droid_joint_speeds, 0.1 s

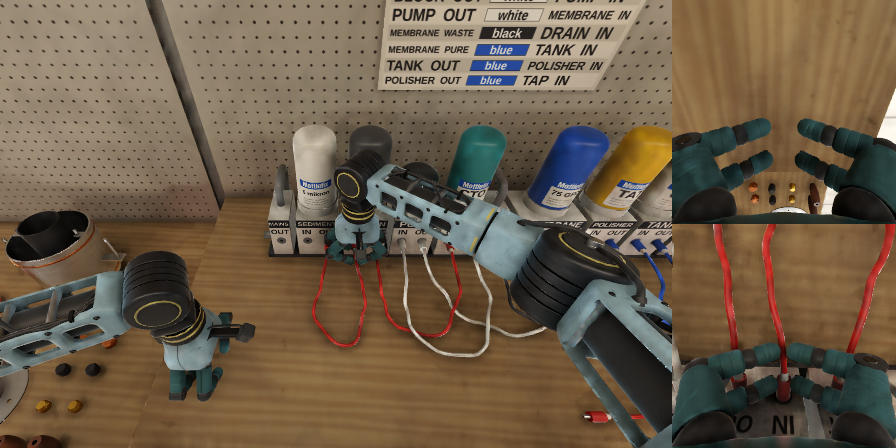R joints 73 11 -78 63 70 -89 -41, 554 -40 46, 2 0 -100, -3 100 0, 5, tips 19 -11 109, 19 11 109, -19 14 108, -19 -14 108. L joints 51 65 -70 134 68 -90 66, 336 204 42, 0 -1 -100, -100 1 0, 22, tips 19 19 109, 19 -19 109, -19 -18 109, -19 19 109. Torso joints 708. Base. Head 0 45. Camera 136 1 570, 71 0 -71, 0 -100 0

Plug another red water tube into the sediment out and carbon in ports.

[0.00, -0.01, 0.00, -0.02, 0.00, 0.00, -0.01, 0.84, 0.000, 0.000, 0.000, 0.000, 0.000, 0.000, 0.000, 0.000, 0.000, 0.000, 0.000, 0.000, 0.00, -0.01, 0.00, -0.01, 0.00, 0.00, -0.01, 0.80, 0.000, 0.000, 0.000, 0.000, 0.000, 0.000, 0.000, 0.000, 0.000, 0.000, 0.000, 0.000, 0.000, 0.000, 0.000, 0.00, 0.00, 0.00]
